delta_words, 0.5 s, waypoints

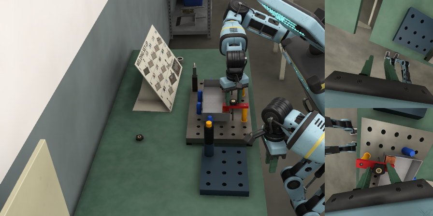R 231 1023 1425, -1 100 0, -96 -1 -29, 43. L 278 928 935, -1 100 0, -6 0 100, 31. Base. Camera 1165, -4 59 81, 100 7 0

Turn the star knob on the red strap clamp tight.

R left 1 away 1 ccw 51 L right 0
